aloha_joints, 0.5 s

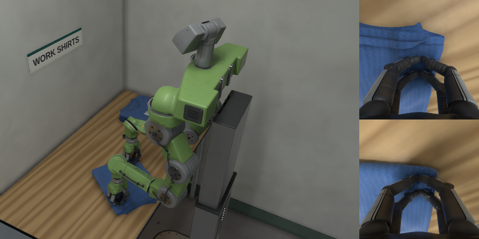R joints -12 -20 35 76 144 112 -87, 401 -132 823, -1 0 -100, -47 -88 0, 0, tips 19 -9 146, 18 6 146, -18 7 147, -18 -7 146. L joints -12 -34 32 92 145 110 39, 319 144 821, 0 0 -100, 47 88 0, 0, tips 18 9 146, 18 -5 145, -18 -7 145, -18 7 145. Torso joints 829. Base. Camera -308 1130 2195, 27 -76 -59, -91 -40 9
[-0.216, -0.592, 0.566, 1.605, 2.527, 1.914, 0.676, 0.00, 0.018, 0.009, 0.146, 0.018, -0.005, 0.145, -0.018, -0.007, 0.145, -0.018, 0.007, 0.145, -0.201, -0.342, 0.611, 1.322, 2.507, 1.949, -1.512, 0.00, 0.019, -0.009, 0.146, 0.018, 0.006, 0.146, -0.018, 0.007, 0.147, -0.018, -0.007, 0.146, 0.829, 0.000, 0.000, 0.000]

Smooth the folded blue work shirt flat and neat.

[-0.293, -0.697, 0.523, 1.721, 2.551, 1.871, 0.985, 0.01, 0.018, 0.009, 0.146, 0.018, -0.007, 0.146, -0.018, -0.008, 0.146, -0.018, 0.007, 0.146, -0.237, -0.292, 0.612, 1.262, 2.513, 1.938, -1.682, 0.00, 0.019, -0.010, 0.146, 0.018, 0.006, 0.146, -0.018, 0.006, 0.147, -0.018, -0.007, 0.146, 0.828, 0.000, 0.000, 0.000]
